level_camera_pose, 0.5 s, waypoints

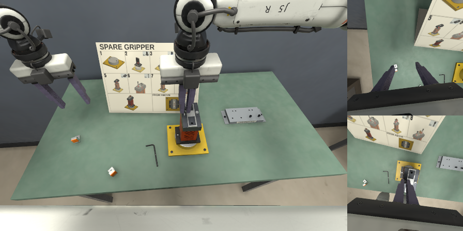R 35 343 274, 0 100 0, 100 0 7, 8. L -352 388 338, 0 100 1, 97 0 25, 74. Base. Head 0 54. Camera 1358, 0 81 58, 100 0 0
R509586319500600500600500507008 L412597334500600501597500525074 B500500500 E500500

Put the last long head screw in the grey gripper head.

R509589319500600500600500507000 E500499
